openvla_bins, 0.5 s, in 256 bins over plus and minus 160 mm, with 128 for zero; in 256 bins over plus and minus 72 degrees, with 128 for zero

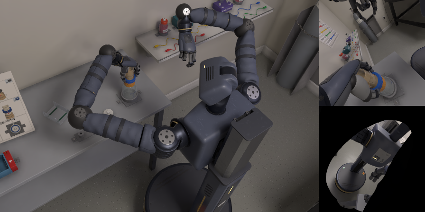R 134 -218 1461, -8 61 78, 26 77 -58, 44, tips 15 18 125, 23 76 125, 6 76 125, -10 40 66, -21 39 60. L -145 -142 1502, -9 61 79, -79 44 -43, 52, tips 16 -15 124, 21 -82 125, 4 -83 125, -12 -77 122, -27 -79 109. Base. Camera 2063, 8 -62 -78

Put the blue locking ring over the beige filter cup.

128 128 128 128 128 128 116 128 128 128 128 128 128 128 128 128 128 128 128 128 128 128 125 127 129 119 193 211 99 128 128 128 128 128 128 128 128 128 128 128 128 128 128 128 128 128 128
